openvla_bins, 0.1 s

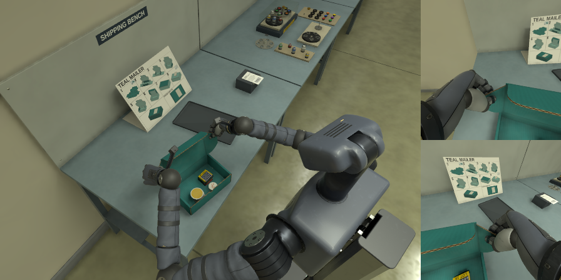R 2 -19 1253, -49 61 62, -17 -77 62, 0, tips 16 42 123, 19 54 124, 3 53 125, -13 51 121, -27 52 109. L -208 130 1130, 13 17 98, 97 19 -16, 0, tips 15 -43 123, 19 -54 125, 3 -54 124, -13 -54 122, -27 -53 109. Base. Camera 1152, -1 -63 -77

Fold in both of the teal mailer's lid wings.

128 130 127 128 135 136 0 128 128 128 128 128 128 128 128 128 128 128 128 128 128 128 130 129 128 129 120 121 0 128 128 128 128 128 128 128 128 128 128 128 128 128 128 128 128 128 128
